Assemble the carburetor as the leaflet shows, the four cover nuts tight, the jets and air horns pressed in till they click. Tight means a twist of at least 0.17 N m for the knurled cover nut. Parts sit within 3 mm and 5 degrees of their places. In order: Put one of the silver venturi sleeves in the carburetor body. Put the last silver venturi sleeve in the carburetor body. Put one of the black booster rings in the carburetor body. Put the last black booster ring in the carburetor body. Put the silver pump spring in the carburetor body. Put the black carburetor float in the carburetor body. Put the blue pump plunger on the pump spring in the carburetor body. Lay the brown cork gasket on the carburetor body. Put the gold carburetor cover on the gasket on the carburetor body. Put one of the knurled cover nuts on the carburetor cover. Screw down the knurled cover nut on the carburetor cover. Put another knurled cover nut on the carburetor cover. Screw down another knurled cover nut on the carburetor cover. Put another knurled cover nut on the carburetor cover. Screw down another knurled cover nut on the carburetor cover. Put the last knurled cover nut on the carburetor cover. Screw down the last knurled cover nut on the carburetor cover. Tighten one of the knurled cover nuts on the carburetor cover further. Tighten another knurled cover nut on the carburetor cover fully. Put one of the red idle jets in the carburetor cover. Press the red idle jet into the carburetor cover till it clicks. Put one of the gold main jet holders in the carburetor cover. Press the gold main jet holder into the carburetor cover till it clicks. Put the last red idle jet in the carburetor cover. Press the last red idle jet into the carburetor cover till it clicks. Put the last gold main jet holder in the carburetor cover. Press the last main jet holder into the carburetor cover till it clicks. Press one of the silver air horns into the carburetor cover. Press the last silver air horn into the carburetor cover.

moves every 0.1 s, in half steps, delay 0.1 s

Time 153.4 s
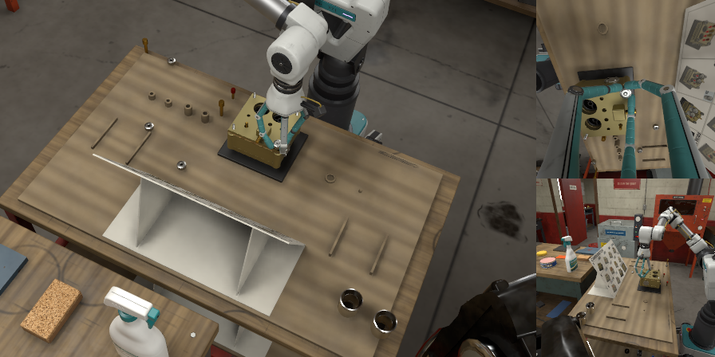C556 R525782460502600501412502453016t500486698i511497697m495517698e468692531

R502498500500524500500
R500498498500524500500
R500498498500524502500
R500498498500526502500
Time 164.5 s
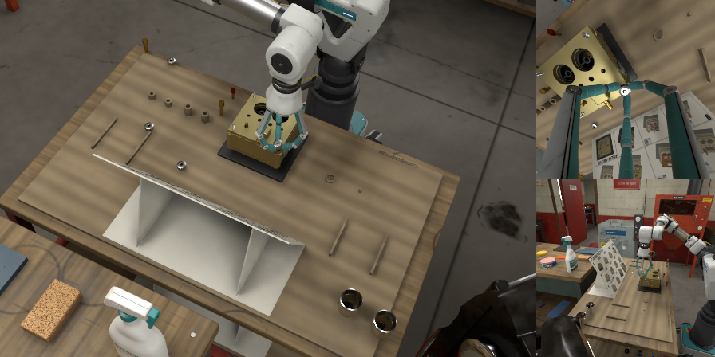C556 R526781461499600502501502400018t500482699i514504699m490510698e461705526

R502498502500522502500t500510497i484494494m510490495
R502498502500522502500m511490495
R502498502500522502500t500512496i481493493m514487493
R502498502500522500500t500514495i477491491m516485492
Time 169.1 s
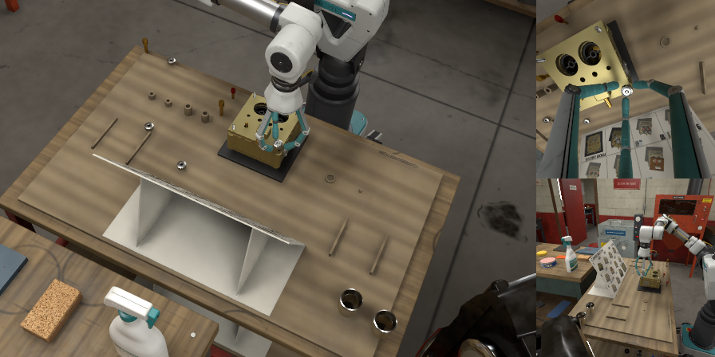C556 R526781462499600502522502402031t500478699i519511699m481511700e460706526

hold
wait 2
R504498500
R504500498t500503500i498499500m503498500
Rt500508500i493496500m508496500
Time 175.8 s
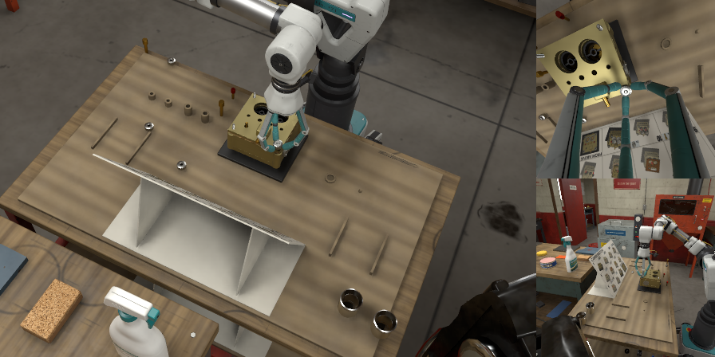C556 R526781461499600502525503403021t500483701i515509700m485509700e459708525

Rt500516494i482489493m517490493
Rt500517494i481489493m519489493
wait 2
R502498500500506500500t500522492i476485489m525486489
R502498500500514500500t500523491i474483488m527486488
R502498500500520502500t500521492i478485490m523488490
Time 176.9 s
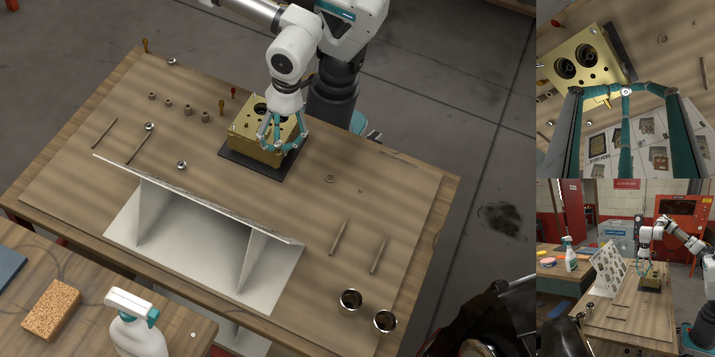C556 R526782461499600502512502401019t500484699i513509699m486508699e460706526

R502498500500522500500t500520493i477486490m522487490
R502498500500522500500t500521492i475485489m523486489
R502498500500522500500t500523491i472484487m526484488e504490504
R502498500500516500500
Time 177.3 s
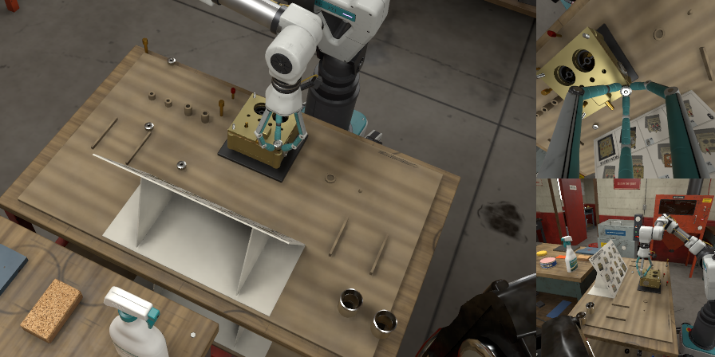C556 R525782461499600502500502400019t500484699i514508700m487509699e460705527

hold
Rt500523492
R504498500
hold
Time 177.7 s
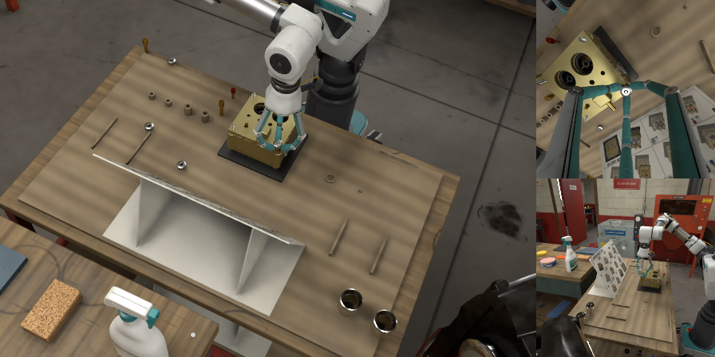C556 R525782461500600503495502400019t500484699i515507699m488510699e461704527

hold
R504498500500508500500
R504498500500514500500
R504498500500520500500
R504498500500520502500
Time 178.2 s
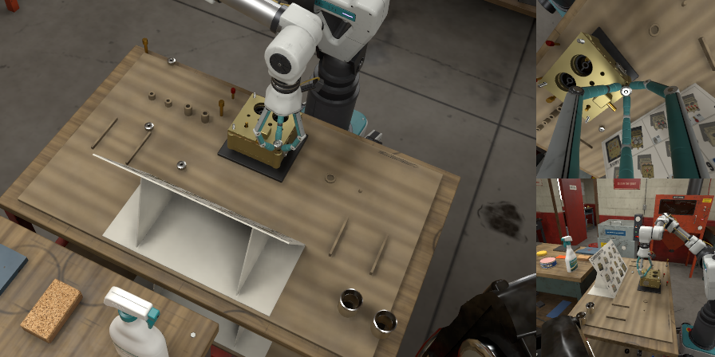C556 R525782461500600503489503401019t500484699i515506700m488510699e461703527

R506498500500522502500
R506498500500520500500
R504498500500516500500
hold
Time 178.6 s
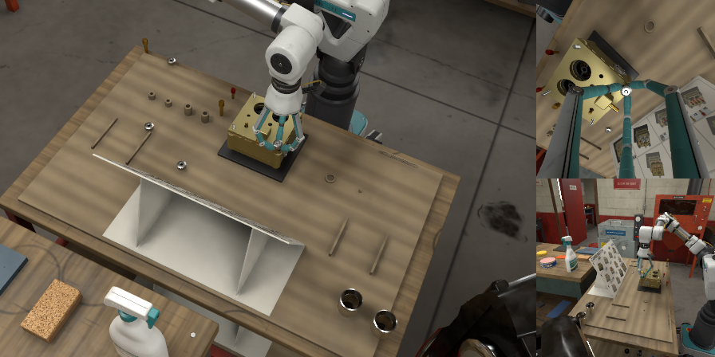C556 R525782461500600503479503402017t500485699i515505699m490510699e462703527

Ri471487488m522483489
hold
hold
R504498500498506500500
R504498500498512500500
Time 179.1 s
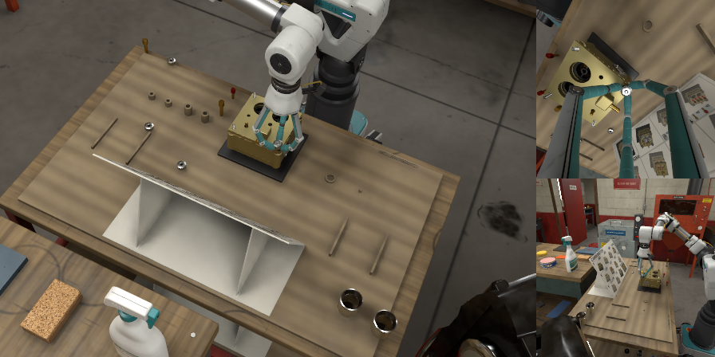C556 R525782461500600503477503403017t500485699i515505699m490511699e462702527

R502498500498518500500
R502498500500522500500
R500498498500522500500
R500500500500520500500
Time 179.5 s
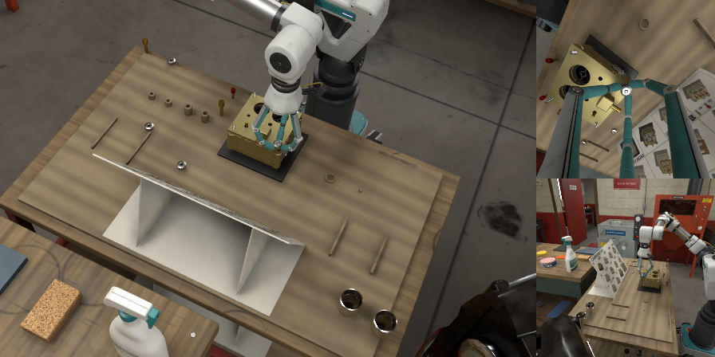C556 R525781461500600502468502405019t500484699i517504700m491513698e462701528

R500500498500514500500
hold
hold
R500498500500502502500
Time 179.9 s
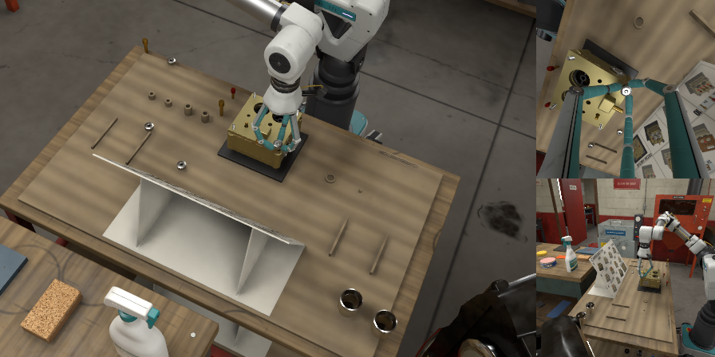C556 R525782461501600502461503408019t500484699i517502699m492513698e462701528

hold
hold
hold
R500498500t500521492i473491489m518481490
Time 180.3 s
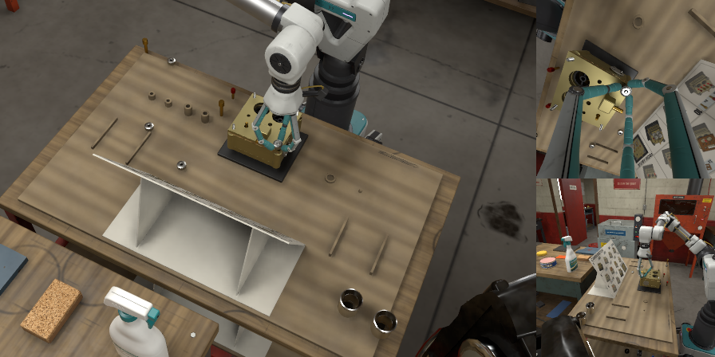C556 R525782461500600502460502408019t500484699i516501699m491514698e462701528

R502498500t500511496i484497495m508487496
Rt500500499i497504499m496494500
Rt500502500i496506500m497493501
Ri493504499m498493500
Rt500508498i489499497m505490498
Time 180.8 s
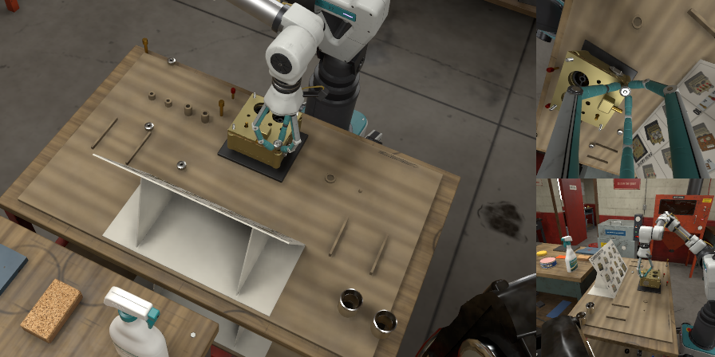C556 R525781461500600502460502408020t500482700i515506700m489512699e462701528

Rt500512496i484493495m511488495
R502500504500496500500m512488495
R502500504500482500500t500512496i484493495
R500498502500466500500e492514497
R500498502500454500500
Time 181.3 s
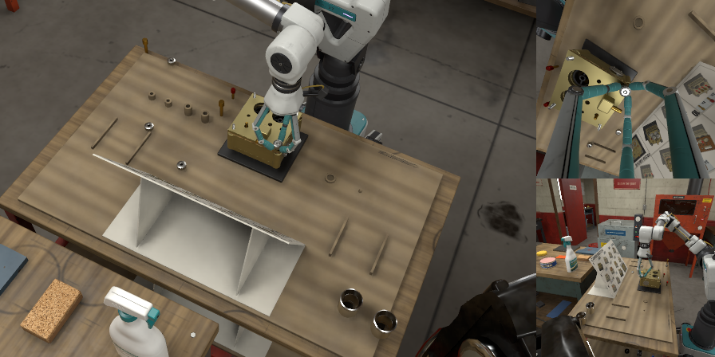C556 R525781461500600502467502406019t500483699i512507699m488512699e462702528

R500498502500448502500
R500500502500444502500
R498500502500444502500e489524491
R498500502502442500500m514489494
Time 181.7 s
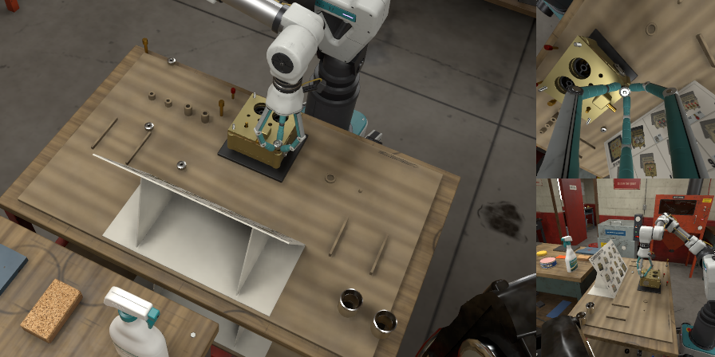C556 R526781461499600502495502400019t500483700i511508699m486511700e461704527

R498500502502442500500
R498500502502442500500e491522491
R498500502500446502500
R498500502500460502500
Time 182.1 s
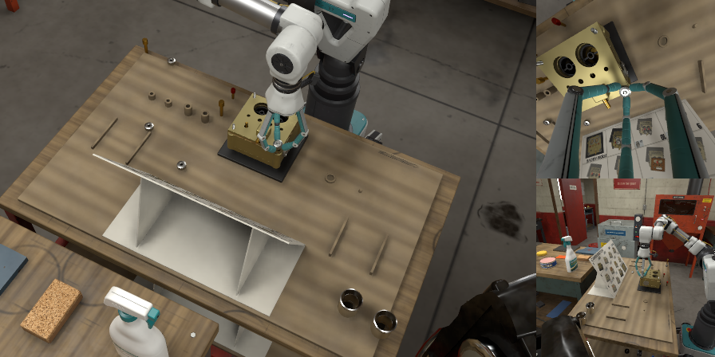C556 R526781461499600502525502403019t500483699i511508699m486510700e459707526

hold
hold
R498500502500496500500i487490494
hold
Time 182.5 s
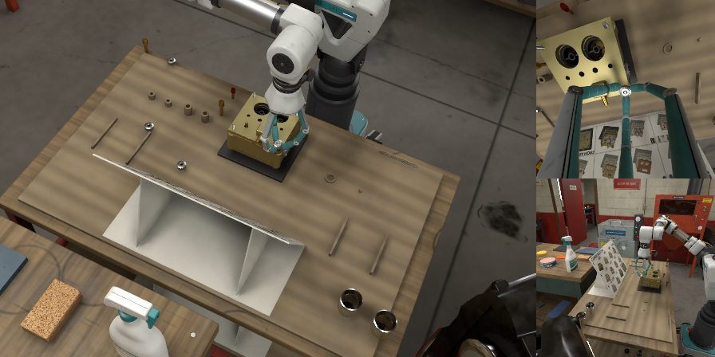C556 R526781461498600502535502406019t500483699i511509700m486510700e459708525

hold
R500498502
R500496502t500507498i491492496m510493496
R500488500500496500500t500500499i500497498m502498498
R500482500500486500500t500495500i506501500m496501500
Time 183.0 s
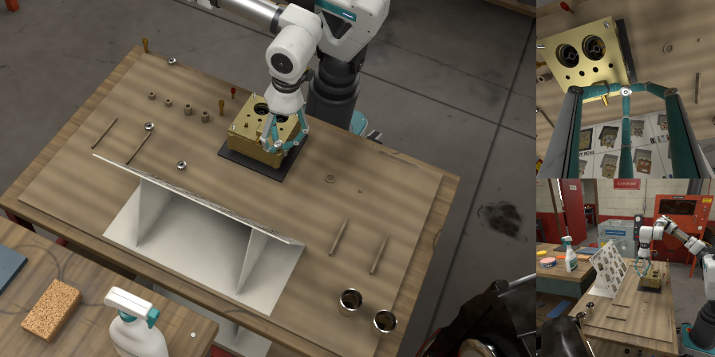C556 R526781461499600502535502406020t500483699i513510699m486509700e459708526

R500476500500454500500i506501500m495501500
R502476500500418500500i505502501e493522490
R502484500500384502500t500497500i503502500m497502500
R504492500500364502500t500497500i503502500m497502500e491542481
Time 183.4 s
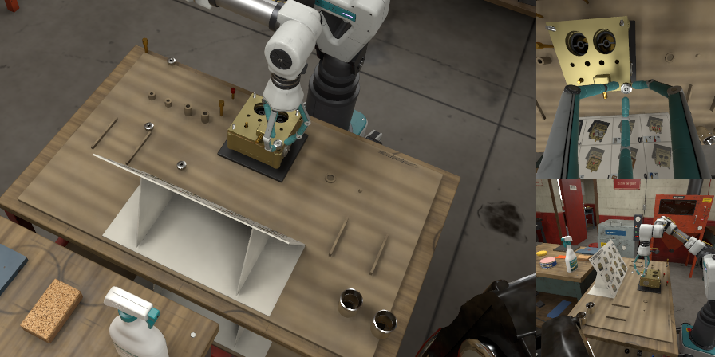C556 R525778461498600501566502425031t500478699i519511700m481511700e458711525

R504498500500354502500e491548479
R504502498502350500500t500498500i502501500m498501500
R504506494500348500500
R506510494500348500500e494554476
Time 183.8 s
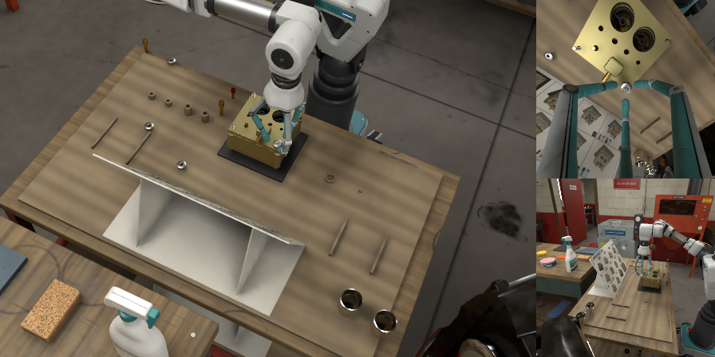C556 R525778462498600499600502495037t500475699i522513700m479512700e457718521

R508514493500354502500
R510514497500366502500
R510510501500398502500
R508508501500434500500
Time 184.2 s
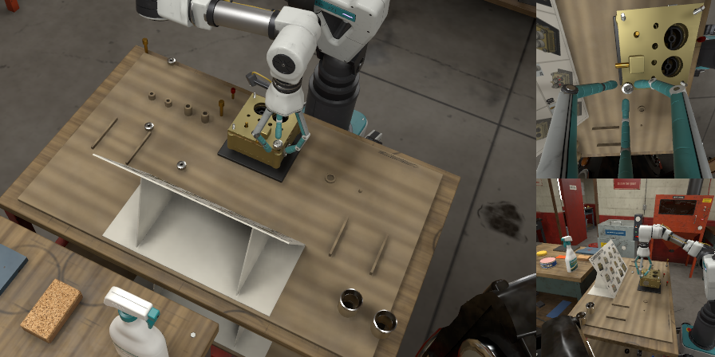C556 R525780461498600498577502564037t500475699i522513700m478513700e456726518

R504504502500466500500
R502502502500484500500
R502500502
hold
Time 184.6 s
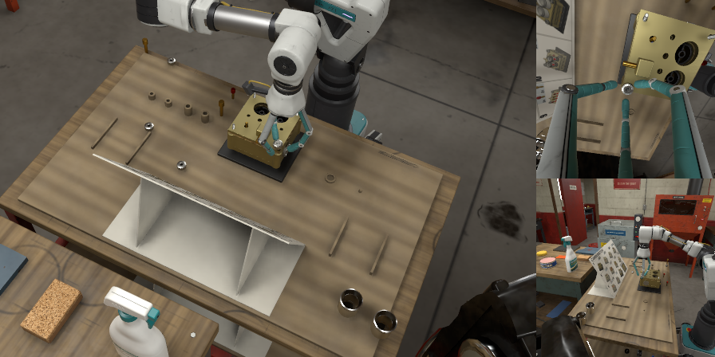C556 R525781461499600498566502575037t500475699i522513700m478513700e456728517

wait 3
R504498502
R506498502t500502500i497498500m502499500
Rt500504500i496497500m504497500
Ri496497500m504497500
Rt500504501i495497500m504498500
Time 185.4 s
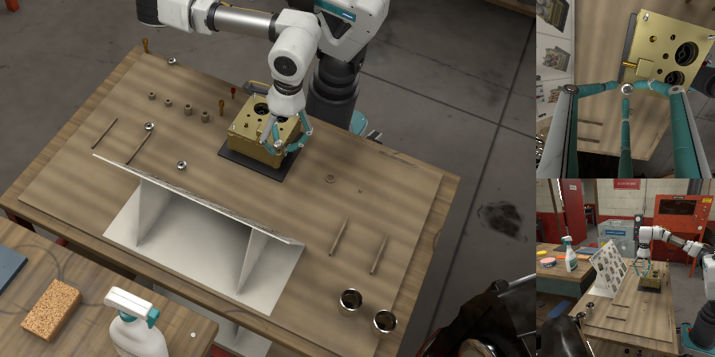C556 R526781461499600498566502575031t500478699i519511700m481511700e456728517

Rt500504501i499500500m504498500
Rt500505500m504498500
Rt500506499m504498500
Rt500506500m504498500
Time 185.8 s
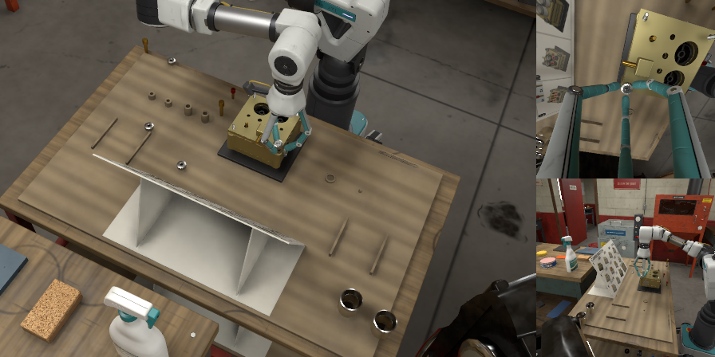C556 R526781461499600498566502575023t500483700i519511700m486508699e456728517

Rm504498500
R504498504500494500500t500506499m504497500
R502500506500486500500t500505498i495497498m503498499
R500500506500480500500t500510496i489493496m509495496
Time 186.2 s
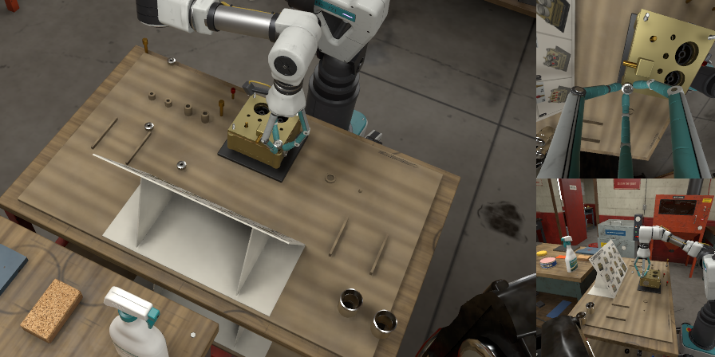C556 R526781461499600498565502576020t500485701i519511700m489506700e456728517

R499500508500476500500t500515494i483490494m515492493
R499498508500474500500t500517494i482489493m518491492e496500504
R497498508500474502500e495488510
hold
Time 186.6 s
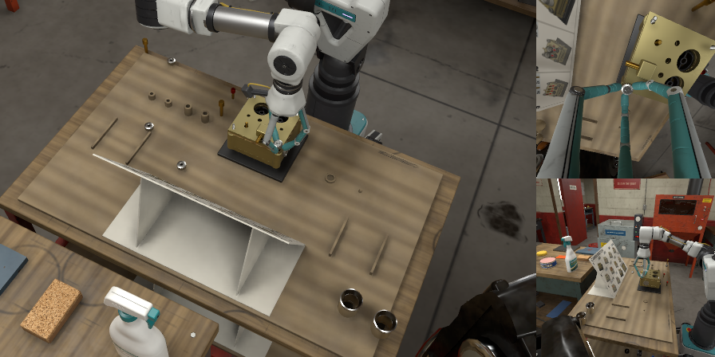C556 R525781462500600497555502583018t500485700i516511699m489504699e456728518

hold
R498498506502496500500
hold
hold
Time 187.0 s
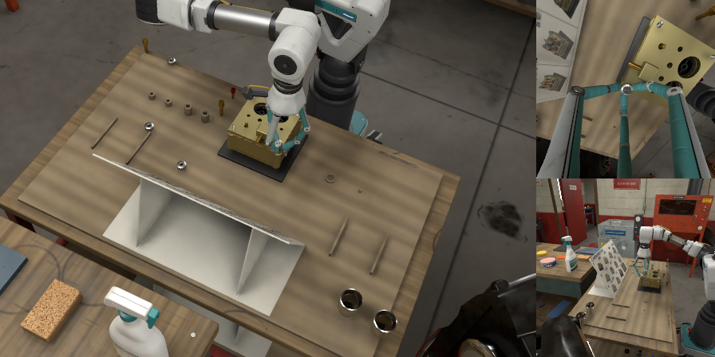C556 R525781462499600497550503587018t500485700i515512699m488503699e456727518

hold
R496498506500500502500t500519493i481486492m522491491
R495498508t500528489i470480486m533485484
Rt500531487i467478484m536484482
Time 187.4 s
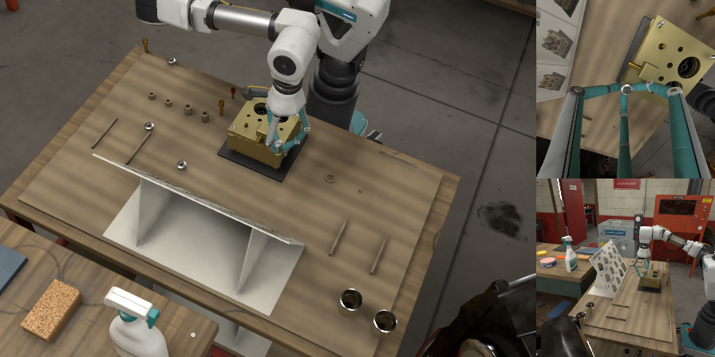C556 R525781462500600497549503587017t500485700i514512699m488502699e455727518

R493498509
R493496509i469477484
R493496509m537485481
hold
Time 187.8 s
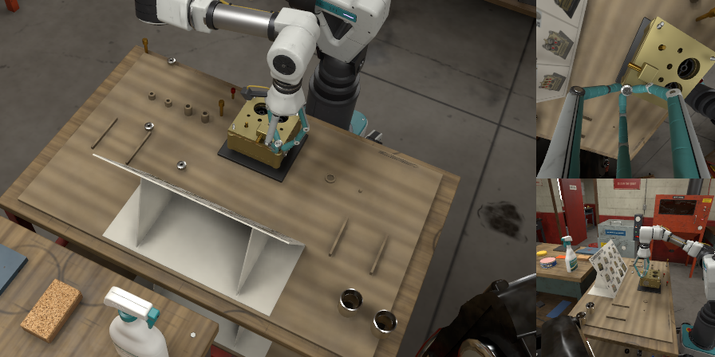C556 R525782462499600497549503587017t500486699i510514698m487500699e455727519

hold
hold
R495496508502510500500
R497496508502520500500
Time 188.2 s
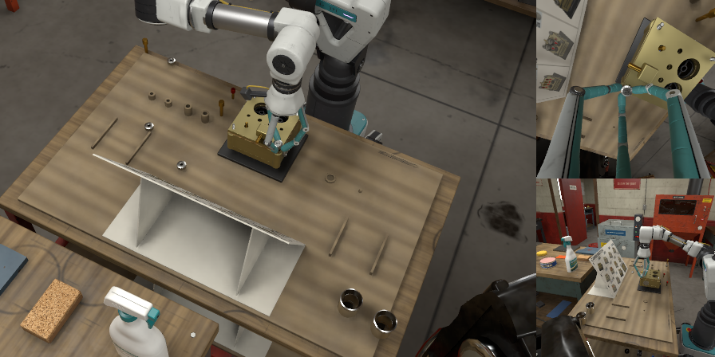C556 R525782462499600497550503587017t500486699i509514698m486499699e455727519

R497496508500528500500
R499496508500532502500
R499496508500532502500
R501496508502532502500
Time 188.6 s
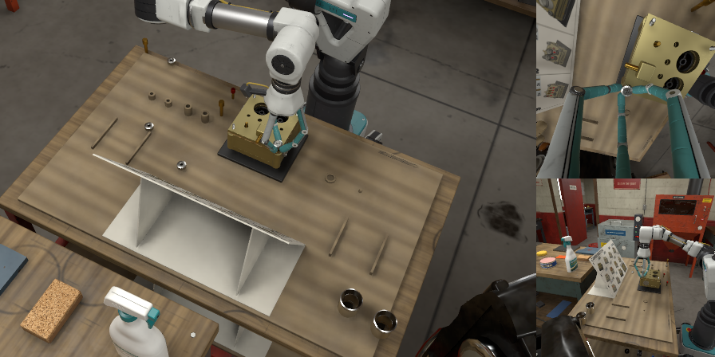C556 R525782462499600497562503578016t500486699i510514698m487497698e455726519

R501496508502524500500
hold
hold
Rm536491483
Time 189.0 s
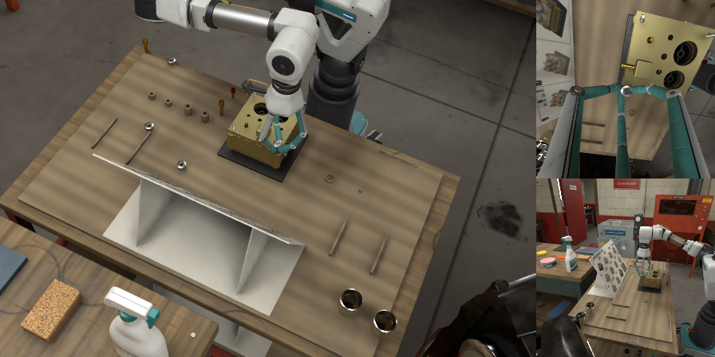C556 R525782462499600498570502572016t500486699i510514698m488495698e455726519

hold
hold
R503496508500506502500t500526489i474479486m531497487
R504494506500512502500t500513495i487487494m516506496e500494502
Rt500498499i502495500m499516502
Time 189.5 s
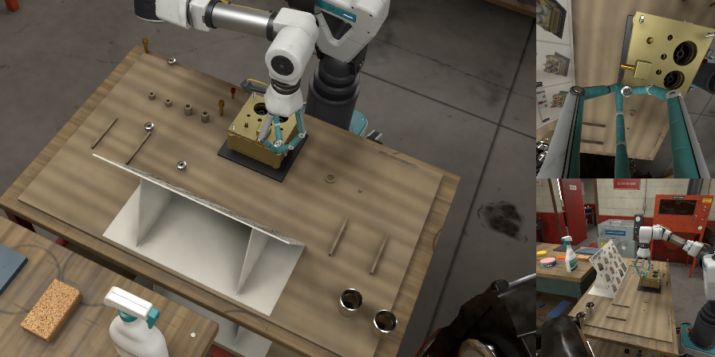C556 R524782462499600498571503570017t500487699i509515698m489491696e455725519

R506492506t500501501i507494502m501515504
Rt500503500i501491500m506512502
Rt500510497i491487496m514507498
Rt500516493i481485491m522502493
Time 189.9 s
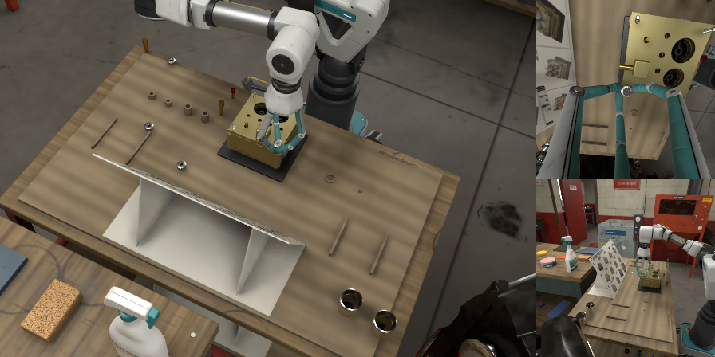C556 R524781462498600498574503567018t500485700i514511700m488492697e456724519

Rt500517493i480485491m523502492
R504494504t500517494m524502493
Rm523502493
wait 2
R504498502
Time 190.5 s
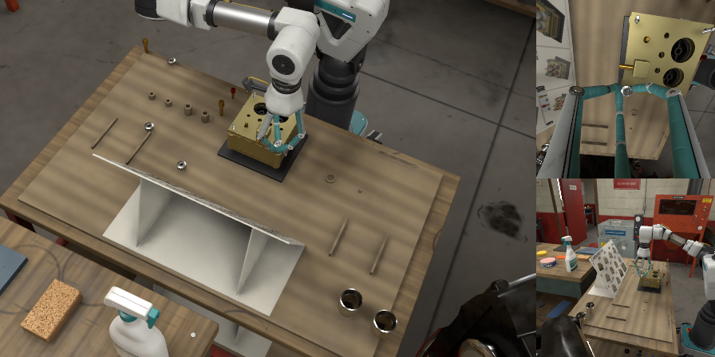C556 R524781462498600498574503568018t500486699i512513699m489491697e456724519

hold
hold
hold
R504498502
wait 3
R504498502i482483492m522502493
Rt500510497i488487495m514507497
Rt500499499i499493498m501514500
Rt500493500i506497500m493519502
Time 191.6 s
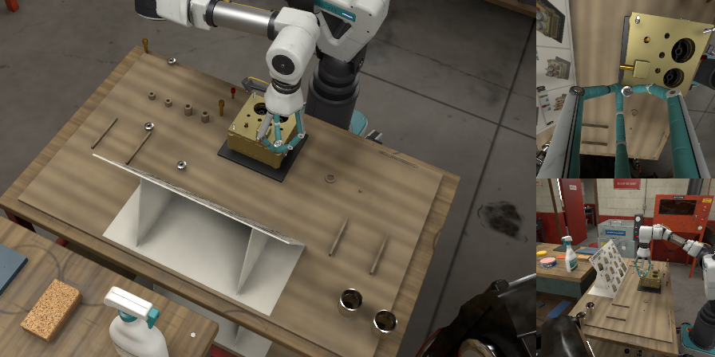C556 R524781462498600498574503568018t500486699i512514699m489492697e456724519

Rt500492501i507497501m492519503
Ri507496501
Ri503498500
Ri500499500
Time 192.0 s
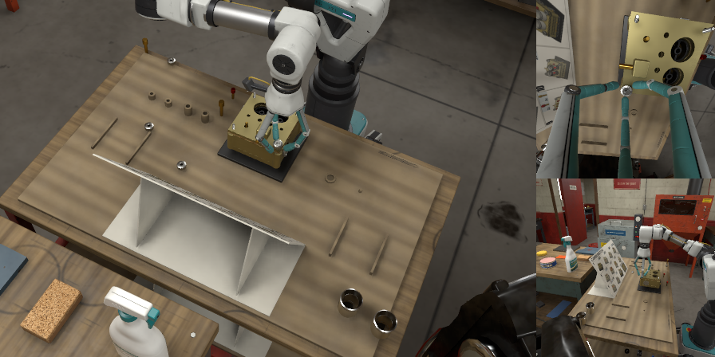C556 R525781462498600498574503568030t500478700i520510700m481510700e456724519

Ri499500500
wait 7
R504496504
R507496508t500503500i497499500m503499500
Rt500505500i495498500m505497500
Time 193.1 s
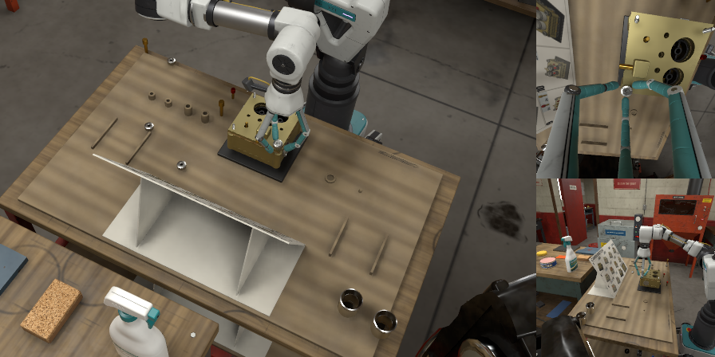C556 R525781462498600498574503568029t500479700i518510700m482510700e456724519

R504496506t500505500i495497500m505497500
Rt500505500i496497500m505497500
Rt500502499i499499499m501499499
Rt500507498i493496497m508496497
Rt500511496i487493495m514492495
Rt500510497i490494497m512493496
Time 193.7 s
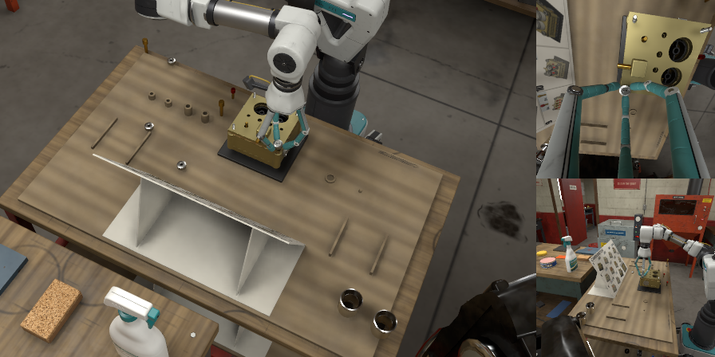C556 R525781463498600498574503568019t500482700i512508699m486508700e456724519

Rt500512496i488493496m514492495
Rt500513496i486491495m516491494
Rt500515495i484490494m518490493
Rt500517494i483489492m519489491
Rt500518493i481488491m521487490
Rt500518494m521487491
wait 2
Rt500518494
Rt500512496i489490495m513491494
Rt500501499i501497499m500499498
Rt500494500i510502501m491504500
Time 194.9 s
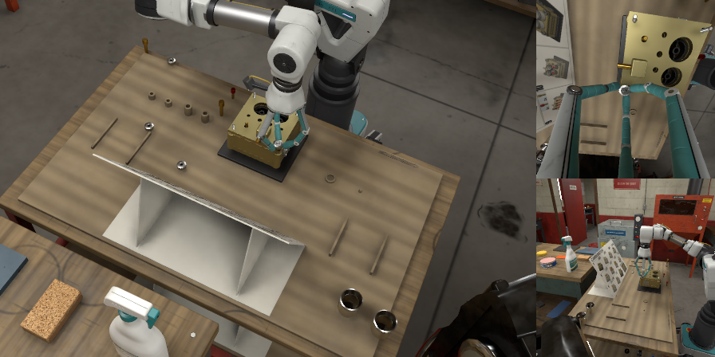C556 R525781463498600498574503568019t500481699i511510698m488509699e456724519

Rt500493500i512503501
Ri510504501m492504501
Ri503502500
hold
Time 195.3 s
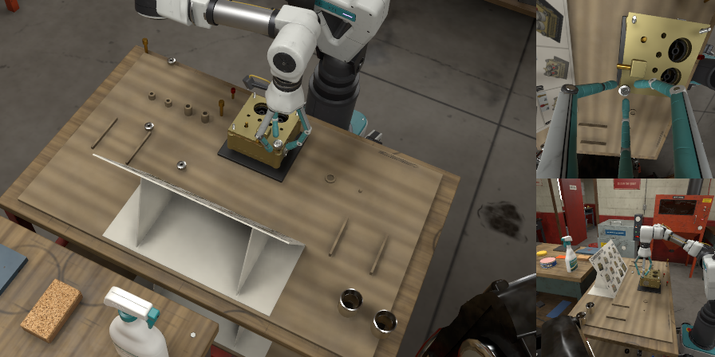C556 R525781463498600498574503568038t500474699i522513699m478513699e456724519

R504498500
R506498496500494500500
R509500491500490500500t500502500i498499500m502499500
R509500491500490500500t500508500i493496500m506496500
Rt500511500i490494500m509494500
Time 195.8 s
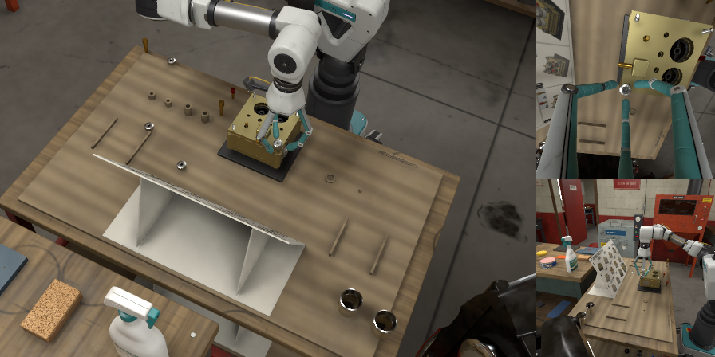C556 R526781462498600498571503570032t500478699i520512699m480512699e456725518

Rt500511500i490494500m510494500
Rt500501500i498498500m501500500
Rt500511496i485490494m512493495
Rt500521492i474484488m523487489
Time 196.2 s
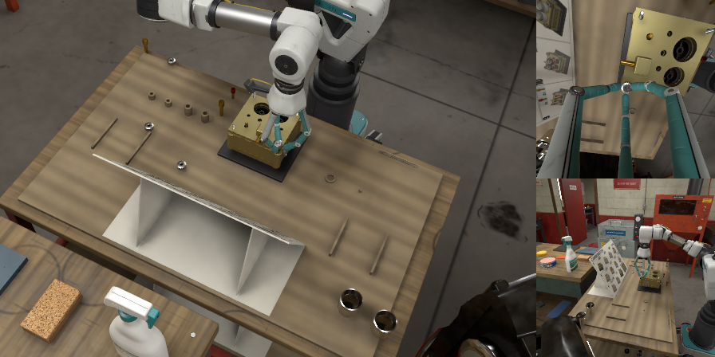C556 R526781461499600498570503571016t500486699i514509700m490506698e457725518

Rt500524491i469481485m527484487
Rt500523491i468477483m523488489
R492502507502506500500i483482489
R495502508500514500500t500515495i490486494m516495494
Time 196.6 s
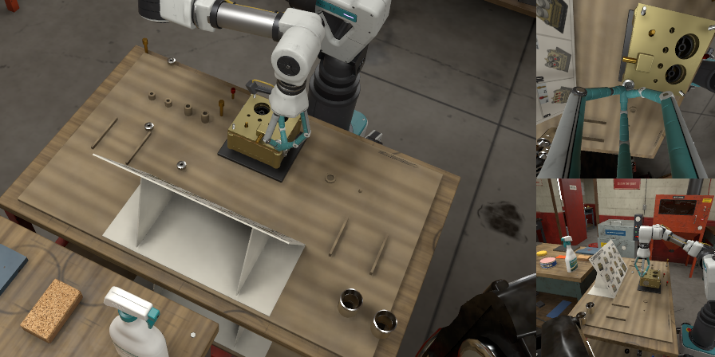C556 R527781460499600497570503571000t500494696i496506694m498497694e457725518

R495502508502518500500t500510497i496490498m510498497
R495502508502522502500t500497503i512499505m492509505
R495504508502522502500t500500501i504494502m501504502
R495504508502522502500m502503501
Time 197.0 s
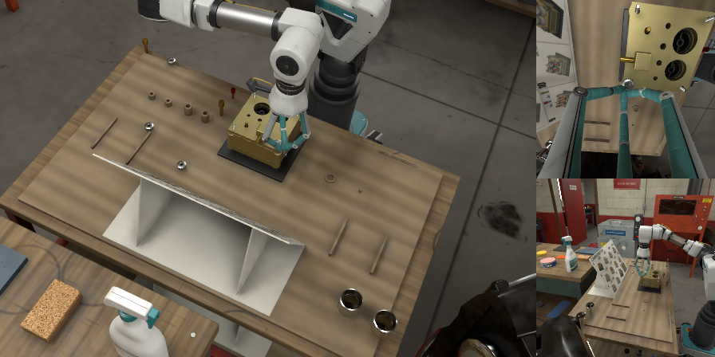C556 R527780460499600497577502563001t500492698i499507697m494499697e457724518

Rt500504499i499492499m508500499
Rt500506498i498491498m509499498
R493504511t500507497i496490497m510499497
Rt500507498m509499497
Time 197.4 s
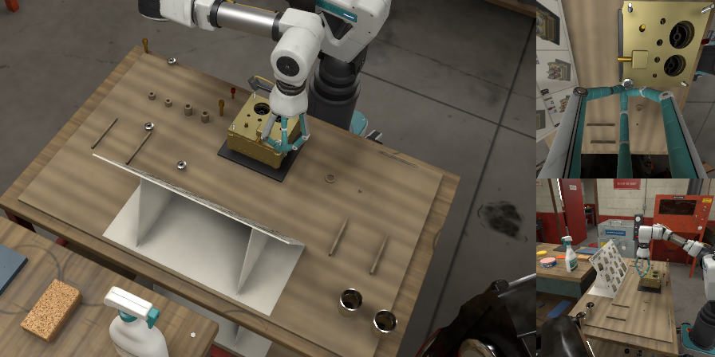C556 R527781460499600498581502558001t500492698i499507697m495499698e457724518

Rt500504499i498491499m507500498
Ri499492499m506500499
R498498504500500500500t500503499i502494499m504502499
Ri502494499
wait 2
R500498502500500500500
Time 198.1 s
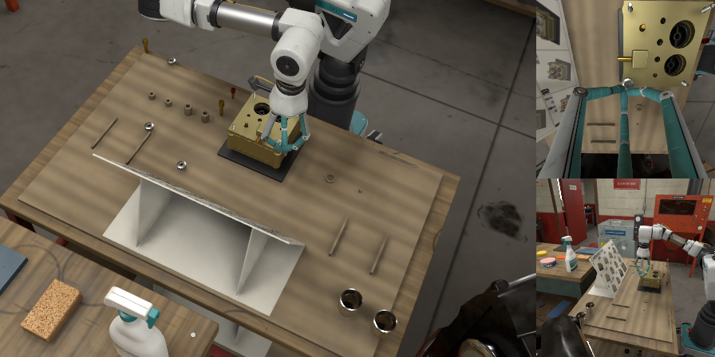C556 R527780460499600497581502559001t500492698i500507697m495500698e457724518

hold
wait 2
R502498502
hold
hold
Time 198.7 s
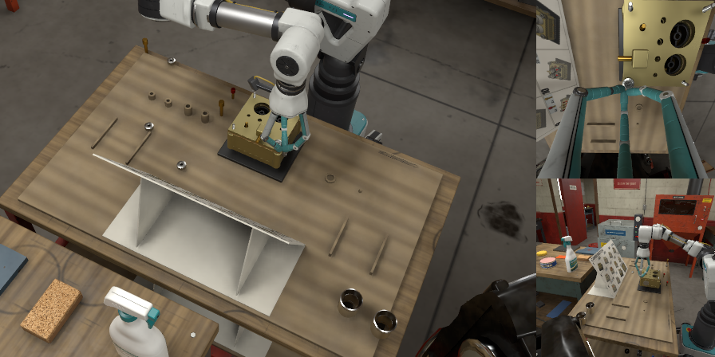C556 R528780460499600497581502559001t500492698i501507697m494500698e457724518

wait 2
Rt500501500i501495500m503502500
Rt500495501i509499501m496506501
Rt500486501i517504502m487511502
Rt500484501i520506502m485512501
Ri522506503
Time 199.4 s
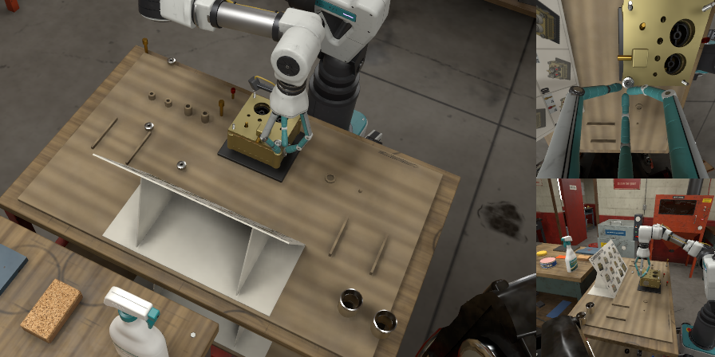C556 R528780460499600497581502559021t500479699i505509696m483510699e458724517

Rt500496500i523506503
Ri517502502
Ri502500500
R500500504t500503500i495499500m502498500
